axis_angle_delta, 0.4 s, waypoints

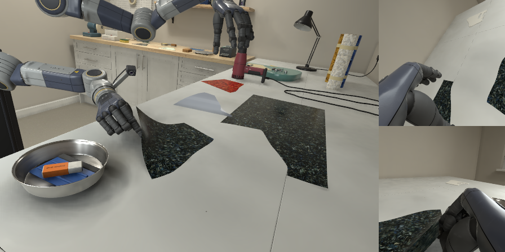R 589 25 32, 76 1 -65, 44 -74 50, 0, tips 21 44 80, 17 48 124, 6 44 75, -10 40 66, -22 39 60. L 690 259 231, 18 -18 -97, -69 68 -26, 96, tips 15 12 123, 21 -106 124, 4 -106 125, -13 -107 122, -28 -104 102. Camera 897 -363 282, -39 83 -41, 88 46 9

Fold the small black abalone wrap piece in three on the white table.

right position: 0.4 0.6 0.4; rotation: -0.25 0.08 0.97 1.5; thumb: 0.0 0.0 -0.1; index: -0.1 0.1 0.0; middle: 0.0 0.0 0.0; ring: 0.0 0.0 0.0; little: 0.0 0.0 0.1
left position: 0.0 0.0 0.0
